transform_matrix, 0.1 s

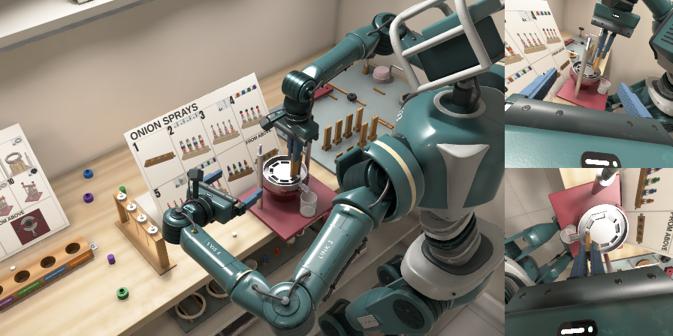R 334 173 183, 3 0 -100, 100 1 3, 7. L 327 362 203, 25 -95 -21, -97 -25 0, 109. Base. Camera -398 887 1057, 58 -46 -67, -64 -77 -3
right matrix: -0.012 0.999 0.031 0.334 1.000 0.012 0.000 0.173 0.000 0.031 -1.000 0.183; gripper: 0.007
left matrix: 0.052 -0.968 0.246 0.327 -0.199 -0.251 -0.947 0.362 0.979 0.000 -0.206 0.203; gripper: 0.109
base: 0.000 0.000 0.000

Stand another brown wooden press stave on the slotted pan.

right matrix: -0.020 0.999 0.031 0.334 1.000 0.020 0.000 0.173 0.000 0.031 -1.000 0.181; gripper: 0.004
left matrix: 0.052 -0.968 0.246 0.327 -0.199 -0.251 -0.947 0.363 0.979 0.000 -0.206 0.203
